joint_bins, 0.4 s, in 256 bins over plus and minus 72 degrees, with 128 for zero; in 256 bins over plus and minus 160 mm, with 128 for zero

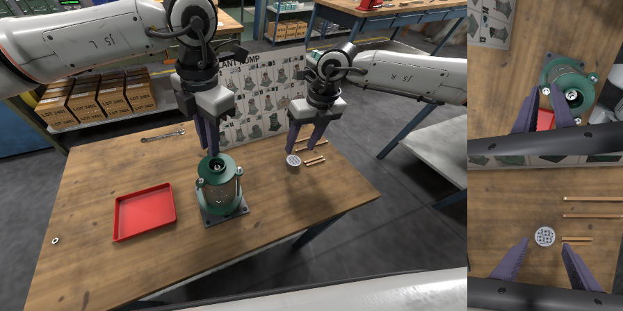R joints 93 49 -98 94 -88 85 -140, 495 -262 94, 1 0 -100, 9 -100 0, 64. L joints 98 14 -86 89 -83 96 -157, 444 12 188, 0 0 -100, -80 -60 0, 22. Torso joints 345. Base. Head -7 50. Camera 146 -9 509, 63 -8 -77, -12 -99 0

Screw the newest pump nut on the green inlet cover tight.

127 128 128 128 127 127 128 128 129 128 125 129 129 125 168 45 132 128 128 128 128 128
